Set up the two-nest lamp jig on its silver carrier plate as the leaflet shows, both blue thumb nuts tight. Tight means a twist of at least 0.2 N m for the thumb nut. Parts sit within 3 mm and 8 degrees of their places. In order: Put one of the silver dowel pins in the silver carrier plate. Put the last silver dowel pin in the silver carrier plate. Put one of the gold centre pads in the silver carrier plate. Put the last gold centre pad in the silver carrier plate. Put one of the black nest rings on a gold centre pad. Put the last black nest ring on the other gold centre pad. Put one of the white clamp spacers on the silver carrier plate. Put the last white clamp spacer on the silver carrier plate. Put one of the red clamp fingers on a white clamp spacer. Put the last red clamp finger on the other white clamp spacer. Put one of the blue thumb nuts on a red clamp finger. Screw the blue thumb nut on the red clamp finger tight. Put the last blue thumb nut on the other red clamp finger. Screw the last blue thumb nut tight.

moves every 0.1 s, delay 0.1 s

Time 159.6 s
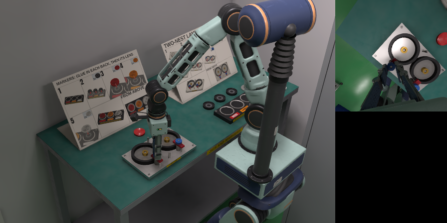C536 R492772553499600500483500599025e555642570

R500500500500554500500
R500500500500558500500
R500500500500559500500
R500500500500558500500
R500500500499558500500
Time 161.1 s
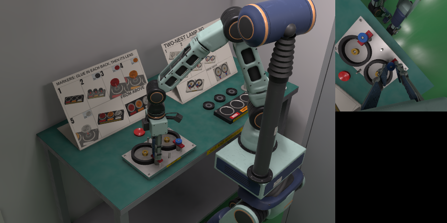C536 R492772553500600500506500400025e556641556

R501500499500558501500
R501500499499558500500e501500489
R501500499499558500500
R501500499500558500500
R501501499499558500500
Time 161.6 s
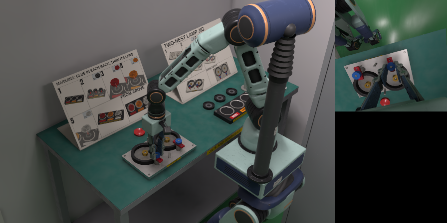C536 R492772553499600501413500450025e556641551

R501501499499557500500
R501501499500558500500
R501501499500558500500
R501501499500559500500
R501501499500559500500
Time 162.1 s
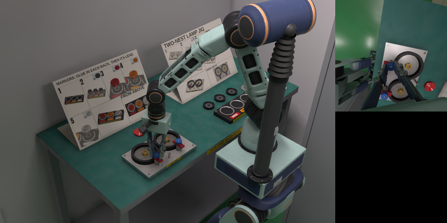C536 R492772553500600501416499554025e556641547

R501501499500558500500
R501501499500548500500
R501501499500534500500
R501501499500525500500
R501501499500523500500e500501492
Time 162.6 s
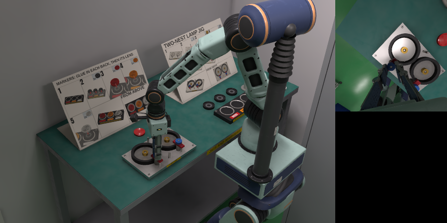C536 R492772553500600501487499599025e556642543

R501501499500522500500e499503483
R501501499500516500500e499504482
hold
hold
R501501499500499500512
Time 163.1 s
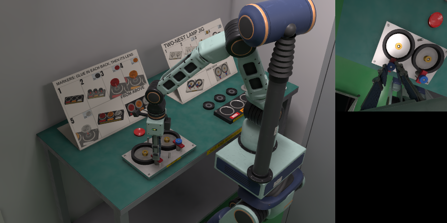C536 R492772553499600501515499599025e556643538

hold
hold
hold
hold
R500500501500483500500e499501497
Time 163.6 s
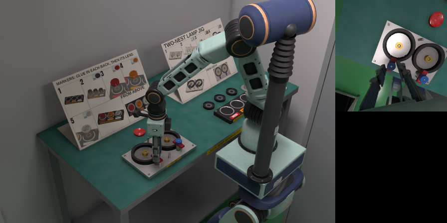C536 R492772553499600501514499599037e556643538

R500500500500459500500
R500500500500445500500
R499500501500442500500
R500500500500442500500
R500500499500442500500
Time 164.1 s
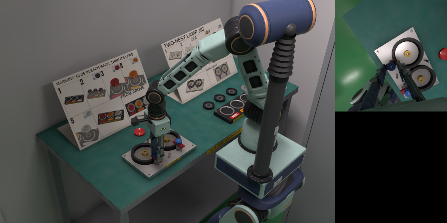C536 R492772553499600501435499576037e556642543

R500499500500443500500
R499499500500442500500
R500500500500442500500
R500500500500441500500
R500500500500442500500
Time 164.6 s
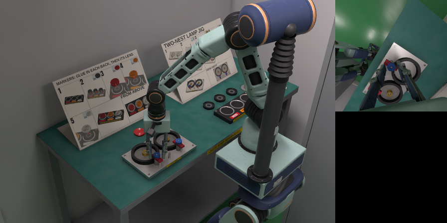C536 R492772553499600500403499477037e556641548

R500500501500442500500
R500500500500442500500
R500500500500442500500
R500500500500442500500
R500500500500442500500
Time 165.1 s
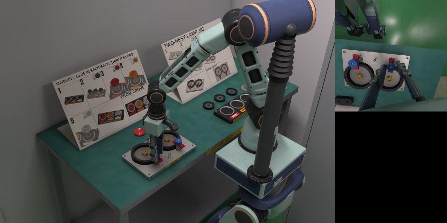C536 R492772553499600500477500403037e556641553

R500500500501441500500
R500500500501443500500
R500500500500442500500e500501504
R500500500500441500500
R500499500500442500500
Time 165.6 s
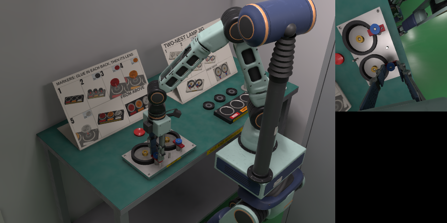C536 R492772553499600500577500436037e556641557

R500500501501442500500
R500500501501442500500
R500500499500441499500
R500500500500443499500
R499500500500443500500
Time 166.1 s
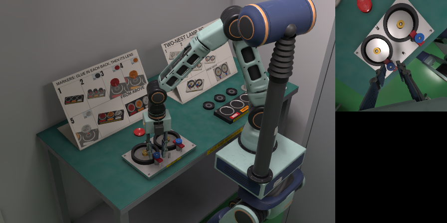C536 R492772553500600500591500540037e556641562

R500500500500442500500
R500500500500442500500
R500500500500452500500
R500500500500468500500
R500500500500477500500
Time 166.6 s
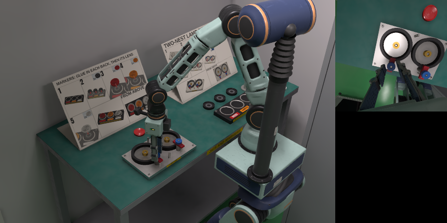C536 R492772553500600500517500599037e555642566

R500500500500479500500
R500500500500479500500
R500500500500482500477e499502513
R500500501500491500500
hold
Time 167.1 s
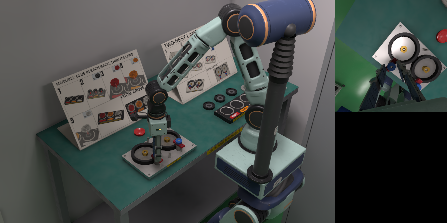C536 R492772553500600501480499598036e555643570

hold
hold
hold
R500500500500509500500e500501504
R500500500500532500500
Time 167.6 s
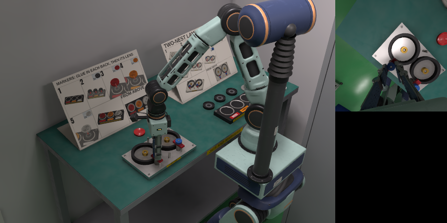C536 R492772553500600500481500598026e555643571

R500500500500551501500
R500500500500557501500
R500500500500558500500
R500500500499558500500
R500500500499558500500
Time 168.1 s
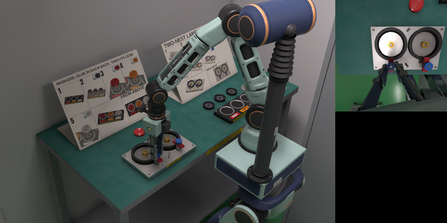C536 R492772553500600500570500571026e555642566

R500500500500558500500
R500500500500559500500
R500500500500558500500
R501500500500557500500
R501500500500557500500
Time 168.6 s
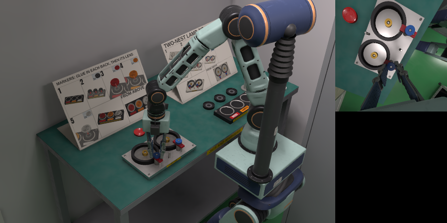C536 R492772553500600500595500469025e556642561

R501500500500558500500
R501500500500559500500
R501501500500559500500
R501501500500558500500
R501501500500558500500e501499488
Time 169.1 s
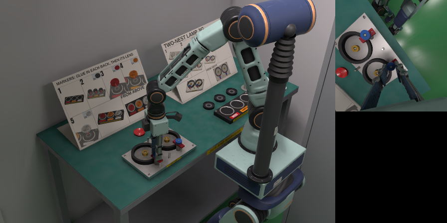C536 R492772553500600500515500401025e556641557

R501501499500557500500
R501501499500557500500
R501501499500557500500
R501501499500558500500
R501501499500559500500
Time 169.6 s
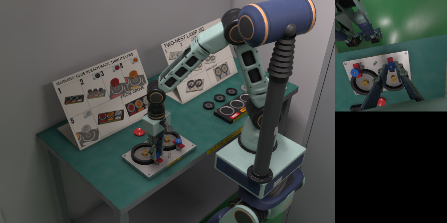C536 R492772553500600500418500442025e556641552

R501501499500557500500
R501501499500557500500
R501501499500558500500
R501501499500559501500
R501501499500559501500
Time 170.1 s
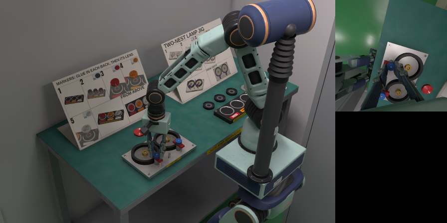C536 R492772553500600501411500546025e556641548

R501501499500559500500
R501501499499556500500
R501501499500548500500
R501501499500542499500e498504483
R501502499499534499500e498505476
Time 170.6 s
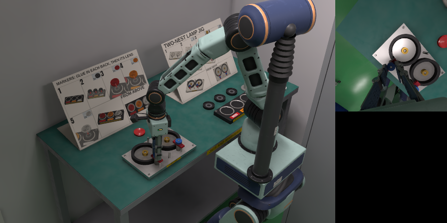C536 R492772553499600501491499600026e556642542

R500501499500518500500
hold
hold
R500501499500501500511
hold
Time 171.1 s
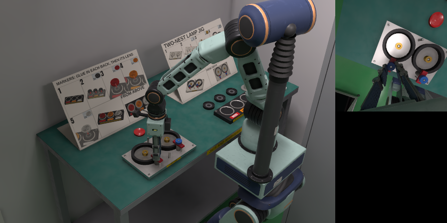C536 R492772553500600501514499599025e556643538

R500501500500500500500
hold
hold
R500498500500494500500e501500498
R500496500500486500500
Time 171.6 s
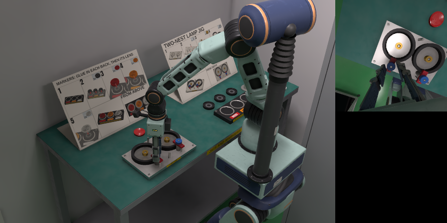C536 R492773553500600501513500599036e556643538

R500493499500476500500e504498502
R500490500500467500505
R501479499500461500500
R502465499500459500517e524488527
R504452497500460500500e532487532
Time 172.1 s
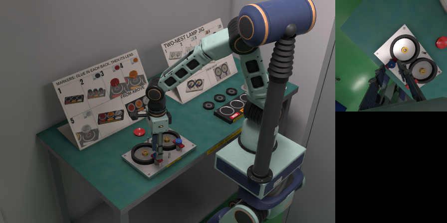C536 R493765553499600500457499590043e563639545

R505445495500463500520e535489528
R506452494500469500500e528493519
R505466494500477499508
R504485496500485499500
R502501497500492499500
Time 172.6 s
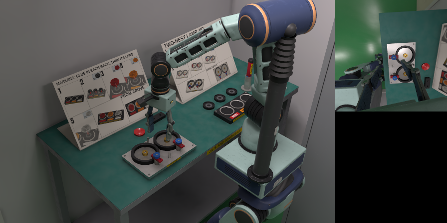C536 R495741550499600500415499552070e577636554

R501506498500496499500
R500503499
hold
hold
hold
hold
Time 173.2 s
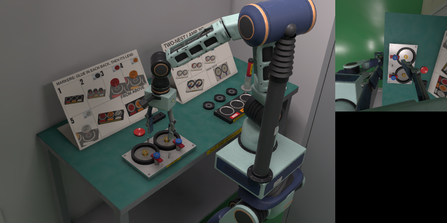C536 R496743549500600500412500547070e576636554

hold
R500501500
hold
hold
hold
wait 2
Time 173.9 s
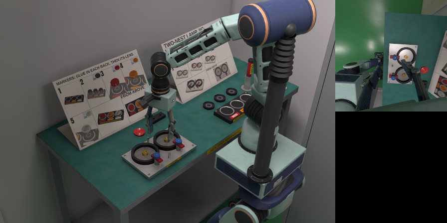C536 R496743549500600500412500547070e576636554

hold
hold
hold
hold
hold
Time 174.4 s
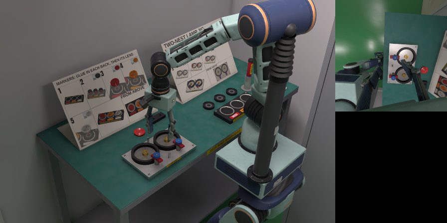C536 R496743549500600500412500547070e576636554

done
